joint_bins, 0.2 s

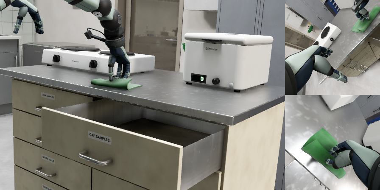R joints 131 -6 -16 72 -23 -38 11, 616 -218 191, -30 -2 -95, 95 4 -31, 15, tips 13 26 104, 18 54 105, 3 54 105, -11 52 102. L joints 151 13 67 108 67 -17 3, 460 35 338, 0 0 -100, -100 0 0, 81, tips 13 10 103, 18 -89 104, 3 -89 105, -11 -90 102. Torso joints 664. Camera -292 -1030 388, 78 59 -20, 61 -79 5

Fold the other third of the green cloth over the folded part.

134 124 126 145 130 156 125 55 128 128 128 128 128 128 128 128 128 128 130 128 128 128 128 128 128 128 128 255 128 128 128 128 128 128 128 128 128 128 128 128 128
